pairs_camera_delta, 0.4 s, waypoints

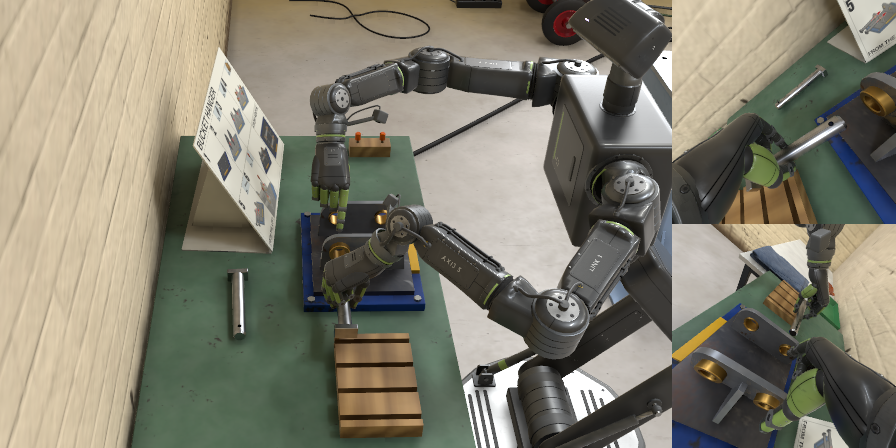R 4 -30 1849, -2 80 60, 5 60 -80, 72, tips 15 -12 123, 15 106 124, 6 43 74, -10 40 66, -21 40 59. L 14 145 1669, -3 78 62, 100 -1 6, 9, tips 15 -31 124, 15 -65 125, 7 -45 62, -10 -43 56, -22 -42 51. Base. Camera 2072, 3 -79 -61

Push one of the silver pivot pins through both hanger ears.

R: position x=-1 y=+3 z=-5 grip=-1 thumb thumb_x=+0 thumb_y=+0 thumb_z=+0 index index_x=+0 index_y=-1 index_z=+0 middle middle_x=+0 middle_y=+0 middle_z=+0 ring ring_x=+0 ring_y=+0 ring_z=+0 little little_x=-1 little_y=+0 little_z=+0 | L: position x=+0 y=-2 z=+1 rotation rx=+2.7 ry=+0.3 rz=-0.8 grip=-9 thumb thumb_x=+2 thumb_y=-20 thumb_z=-7 index index_x=+3 index_y=+19 index_z=-7 middle middle_x=+0 middle_y=+0 middle_z=+0 ring ring_x=+0 ring_y=+0 ring_z=+0 little little_x=+1 little_y=+0 little_z=+0 | base forward=+0 left=+0 turn_left=+0.0
